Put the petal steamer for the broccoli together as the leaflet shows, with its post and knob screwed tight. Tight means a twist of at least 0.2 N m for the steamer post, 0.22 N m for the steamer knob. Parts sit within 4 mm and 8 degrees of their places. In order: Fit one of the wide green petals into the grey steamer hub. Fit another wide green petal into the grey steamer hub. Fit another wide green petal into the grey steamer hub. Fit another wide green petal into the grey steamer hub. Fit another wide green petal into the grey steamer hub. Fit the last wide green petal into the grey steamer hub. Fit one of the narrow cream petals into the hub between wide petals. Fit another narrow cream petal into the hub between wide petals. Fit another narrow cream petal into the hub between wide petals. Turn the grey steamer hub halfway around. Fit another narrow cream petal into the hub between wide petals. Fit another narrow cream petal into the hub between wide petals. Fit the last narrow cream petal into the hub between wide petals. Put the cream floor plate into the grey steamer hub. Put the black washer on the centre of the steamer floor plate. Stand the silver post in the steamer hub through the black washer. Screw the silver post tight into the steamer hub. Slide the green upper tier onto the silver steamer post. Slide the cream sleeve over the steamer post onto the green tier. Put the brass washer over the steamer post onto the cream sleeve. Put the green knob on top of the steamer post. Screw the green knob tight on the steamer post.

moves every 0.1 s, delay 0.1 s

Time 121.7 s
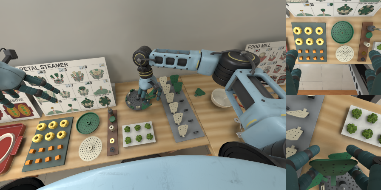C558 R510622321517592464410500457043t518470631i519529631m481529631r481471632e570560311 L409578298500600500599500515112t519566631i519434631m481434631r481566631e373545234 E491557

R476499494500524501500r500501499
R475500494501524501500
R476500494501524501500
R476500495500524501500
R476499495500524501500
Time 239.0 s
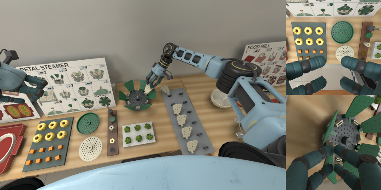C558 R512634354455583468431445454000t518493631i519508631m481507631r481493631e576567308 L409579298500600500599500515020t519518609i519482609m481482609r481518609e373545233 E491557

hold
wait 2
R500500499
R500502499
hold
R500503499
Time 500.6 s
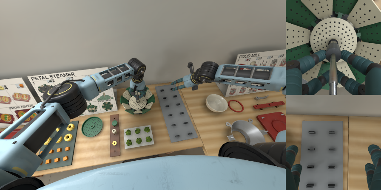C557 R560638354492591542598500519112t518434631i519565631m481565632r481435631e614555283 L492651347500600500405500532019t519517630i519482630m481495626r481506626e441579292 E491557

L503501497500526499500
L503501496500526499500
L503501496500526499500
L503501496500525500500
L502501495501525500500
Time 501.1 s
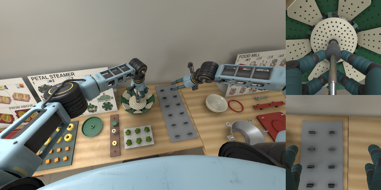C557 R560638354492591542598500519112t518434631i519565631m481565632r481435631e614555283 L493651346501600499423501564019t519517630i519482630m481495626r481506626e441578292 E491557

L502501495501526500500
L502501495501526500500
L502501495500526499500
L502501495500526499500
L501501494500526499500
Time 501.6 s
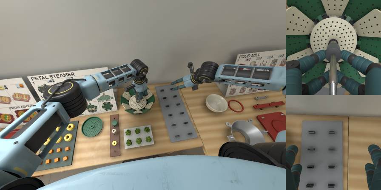C557 R560638354492591542598500519112t518434631i519565631m481565632r481435631e614555283 L494651345500600499448501585019t519517630i519482630m481495626r481506626e441578292 E491557

L501501494500526500500
L501501494500525500500
L500501494500525500500
L500501494500525499500
L500501494500526499500
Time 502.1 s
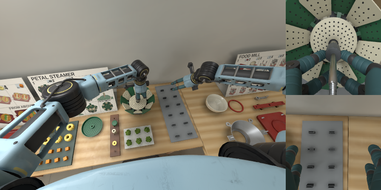C557 R560638354492591542598500519112t518434631i519565631m481565632r481435631e614555283 L495651343500600499481501598019t519517630i519482630m481495626r481506626e440578292 E491557

L499501494500526499500
L499501494500526499500
L499501494500526500500
L498501494500526500500
L498501494500526500500
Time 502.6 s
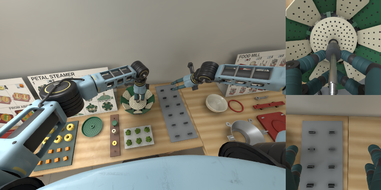C557 R560638354492591542598500519112t518434631i519565631m481565632r481435631e614555283 L495651341500600499521501598019t519517630i519482630m481495626r481506626e439577293 E491557

L498501494500526499500
L497501494500525499500
L497501495500525499500
L497501495500525500500
L497501495500526500500
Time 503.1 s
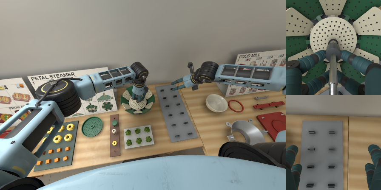C557 R560638354492591542598500519112t518434631i519565631m481565632r481435631e614555283 L494651340500600500554500584019t519517630i519482630m481495626r481506626e436576293 E491557

L496501495500526500500
L496501495500526499500
L496501495500526499500
L496501496500526499500
L495501496500526500500
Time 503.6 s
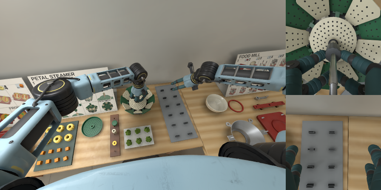C557 R560638354492591542598500519112t518434631i519565631m481565632r481435631e614555283 L493651338500600500580500560019t519517630i519482630m481495626r481506626e434576293 E491557

L495502496500526500500
L495501496500526500500
L495501497499526500500
L495501497499525500500
L495501497500525500500
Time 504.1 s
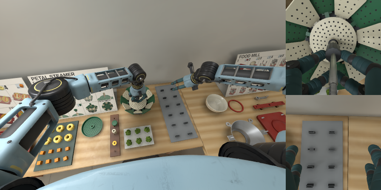C557 R560638354492591542598500519112t518434631i519565631m481565632r481435631e614555283 L492651338500600500595500530019t519517630i519482630m481495626r481506626e433575293 E491557

L495501498500526499500
L495501498500526499500
L495501498500526500500
L495501499500526500500
L495501499500526500500
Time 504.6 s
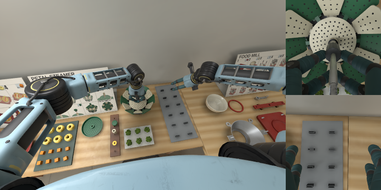C557 R560638354492591542598500519112t518434631i519565631m481565632r481435631e615555283 L490651337500600500600500495019t519517630i519482630m481495626r481506626e431574293 E491557

L495501499499526500500
L495501500499526500500
L495502500500526500500
L495501500500526500500
L495501500500525500500
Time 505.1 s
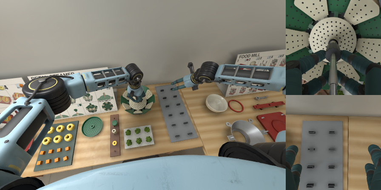C557 R560638354492591542598500519112t518434631i519565631m481565632r481435631e615555283 L488651338500600500592500460019t519517630i519482630m481495626r481506626e430574293 E491557

L495501501500525500500
L496501501500526500500
L496501501500526500500
L496501502499526500500
L496501502499526500500
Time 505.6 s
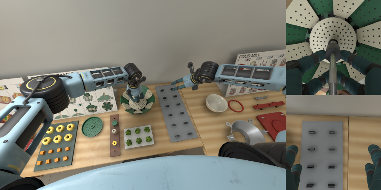C557 R560638354492591542598500519112t518434631i519565631m481565632r481435631e615555283 L487651339500600500572500430019t519517630i519482630m481495626r481506626e429573293 E491557

L496502502500526500500
L497501502500526500500
L497501502500526500500
L497501503500526500500
L498502503500526500500
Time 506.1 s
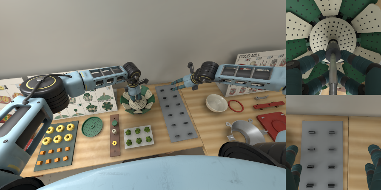C557 R560638354492591542598500519112t518434631i519565631m481565632r481435631e614555283 L486651340500600500542500409019t519517630i519482630m481495626r481506626e429572293 E491557

L498501503500525500500
L498501503500525500500
L499501503500526500500
L499502503500526500500
L499501503500526500500
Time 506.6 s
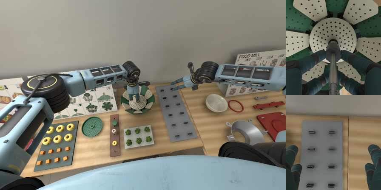C557 R560638354492591542598500519112t518434631i519565631m481565632r481435631e614555283 L485651342500600500507500400019t519517630i519482630m481495626r481506626e430572294 E491557

L499501503500526500500
L500501503500526500500
L500501503500526500500
L500502502500525500500
L501501502500525500500
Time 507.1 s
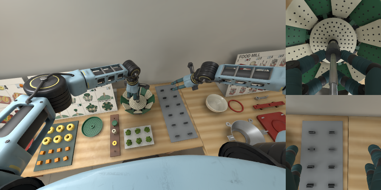C557 R560638354492591542598500519112t518434631i519565631m481565632r481435631e614555283 L485651343501600500471500404019t519517630i519482630m481495626r481506626e432572294 E491557

L501501502500526500500
L501501502500526500500
L501501501501520500500
L500501500501512500500
L500501499
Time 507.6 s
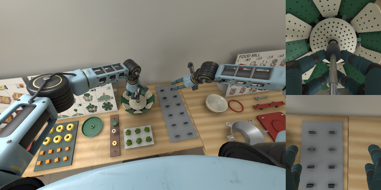C557 R560638354492591542598500519112t518434631i519565631m481565632r481435631e614555283 L486651345501600500441500419019t519517630i519482630m481495626r481506626e434572294 E491557

hold
hold
L499499499
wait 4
Lt500492497i500513495m500506497r500494497
Lt500501500i500501500m500499500r500499500
Lt500502500i500498500m500498500r500502500
Lt500504500i500496500m500496500r500504500
Lt500509500i500490500m500487502r500514502
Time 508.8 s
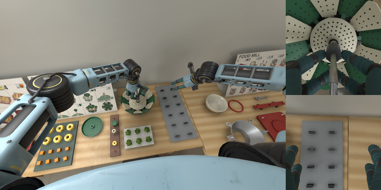C557 R560638354492591542598500519112t518434631i519565631m481565632r481435631e614555283 L486651345501600500440500420023t519520630i519480631m481492627r481507627e434572294 E491557

Lt500511500i500490500m500484503r500516503
Lt500506500i500494500m500484503r500516503
Lm500489503r500511503
Lm500493502r500507502
hold
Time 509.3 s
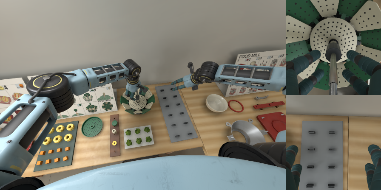C557 R560638354492591542598500519112t518434631i519565631m481565632r481435631e614555283 L486651345501600500440500420041t519529630i519472631m481474631r481526631e434572294 E491557

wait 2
L499500498500496500500r500501500
L499501496500488500500
L498501494500476500500
L497500492500463500500
L496499491500454500500
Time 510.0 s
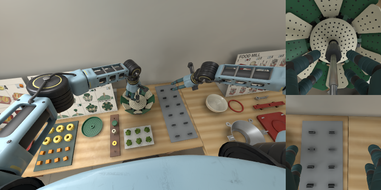C557 R560638354492591542598500519112t518434631i519565631m481565632r481435631e614555283 L486651344501600500449500414041t519529630i519472631m481473631r481528631e433572294 E491557

L497499491499450500500
L498499490499448500500
L500499490499448500500
L501499489500447500500
L503499490500447500500
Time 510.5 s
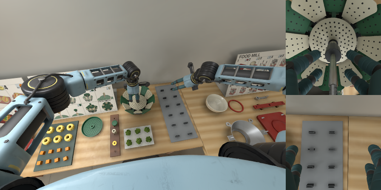C557 R560638354492591542598500519112t518434631i519565631m481565632r481435631e614555283 L485651341500600499515499401041t519529630i519472631m481473631r481528631e430572293 E491557

L504499491500447500500
L504499492500448500500
L505500493500448500500
L506500494500448500500
L507500495500447500500
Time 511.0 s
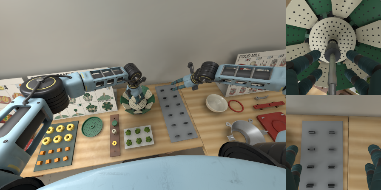C557 R560638354492591542598500519112t518434631i519565631m481565632r481435631e614555283 L487651338500600500578500437041t519528630i519472631m481473631r481528631e429573293 E491557

L508500496500447500500
L508499498499447500500
L508499499499448500500
L507499501500448500500
L507500502500448501500
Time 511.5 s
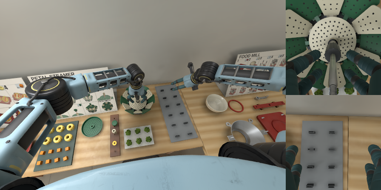C557 R560638354492591542598500519112t518434631i519565631m481565632r481435631e614555283 L491651337501600499599500514041t519528630i519472631m481473631r481528631e432575293 E491557

L507499503500447501500
L507499503500447500500
L506499504500447500500
L505499505500448500500
L503499506500448500500
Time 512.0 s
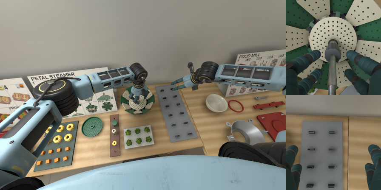C557 R560638354492591542598500519112t518434631i519565631m481565632r481435631e614555283 L494651339500600499569500572041t519528630i519472631m481473631r481528631e435576293 E491557

L503500506500448500500
L501501507500448501500
L499501508500447501500
L498500508500447500500
L497500507501447500500
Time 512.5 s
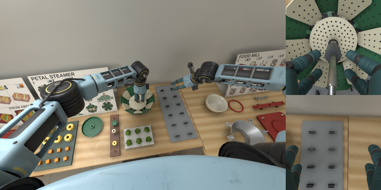C557 R560638354492591542598500519112t518434631i519565631m481565632r481435631e614555283 L495652342500600499502501600041t519528630i519472631m481473631r481528631e440577292 E491557

L496499506501448500500
L495498506500448501500
L494498505500448500500
L493498504500448500500
L492499503500448500500
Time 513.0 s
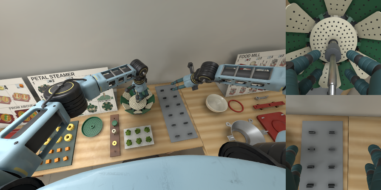C557 R560638354492591542598500519112t518434631i519565631m481565632r481435631e614555283 L494651345500600499434501575041t519528630i519472631m481473631r481528631e441578292 E491557

L492499502500447500500
L491499501500447500500
L491500500500447500500
L491500499500452500500
L492500498500460500500
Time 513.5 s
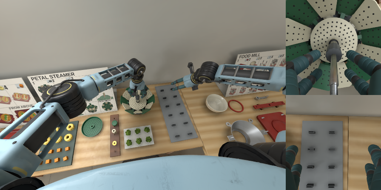C557 R560638354492591542598500519112t518434631i519565631m481565632r481435631e614555283 L491651347501600500401501510041t519528630i519472631m481473631r481528631e439579292 E491557

L494499498500472500500
hold
L497499498500493500500
L498499498
hold
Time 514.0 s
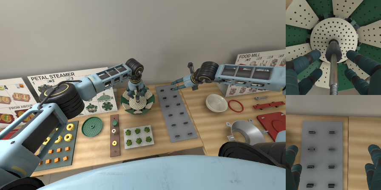C557 R560638354492591542598500519112t518434631i519565631m481565632r481435631e614555283 L489651347501600500404500471041t519528630i519472631m481473631r481528631e437580291 E491557

hold
Lt500495500i500505500m500506500r500494500
Lt500489500i500511500m500512500r500488500
Lt500489500i500511500r500488500
Lt500491500i500510500m500505500r500495500
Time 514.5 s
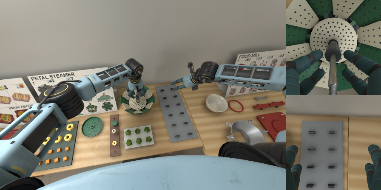C557 R560638354492591542598500519112t518434631i519565631m481565632r481435631e614555283 L489651347501600500404500471028t519522631i519477631m481479631r481521631e437580291 E491557

Lt500496500i500504500m500504500r500496500
Lt500496498i500508497m500508497r500492497
Lt500490496i500518493m500518493r500483493
Lt500484493i500526488m500524488r500477488
Li500524489m500518491r500482491
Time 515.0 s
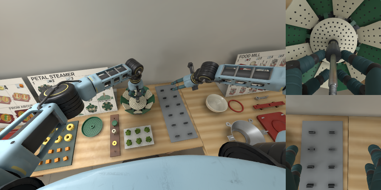C557 R560638354492591542598500519112t518434631i519565631m481565632r481435631e614555283 L489651347501600500404500471020t519518630i519482631m481493628r481508628e437580291 E491557

Lt500483493i500525488m500514493r500486493
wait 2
L500499499500505500500
L501500499500512500500
L503501499500519500500
L503501499500524500500
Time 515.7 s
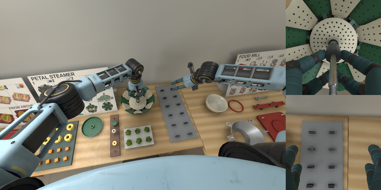C557 R560638354492591542598500519112t518434631i519565631m481565632r481435631e614555283 L489652347501600500402500478019t519517630i519482631m481495627r481506627e438580291 E491557

L504502499500525500500
L504502499500526500500
L504502498500526500500
L504501498501526500500
L503501498501526500500
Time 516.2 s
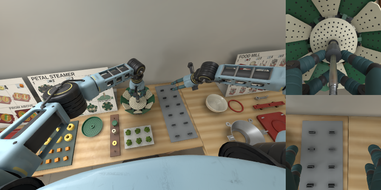C557 R560638354492591542598500519112t518434631i519565631m481565632r481435631e614555283 L491652347500600499401500513019t519517630i519482630m481495627r481506627e440579292 E491557

L503501497501526499500
L503501497500525499500
L503502497500525500500
L503501497500525500500
L503501496501526500500
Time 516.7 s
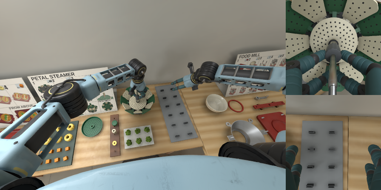C557 R560638354492591542598500519112t518434631i519565631m481565632r481435631e614555283 L492652347500600499412501547019t519517630i519482630m481495627r481506627e441578292 E491557

L503501496501526499500
L503501496500526499500
L503501495500526500500
L502501495500526500500
L502501495501526500500
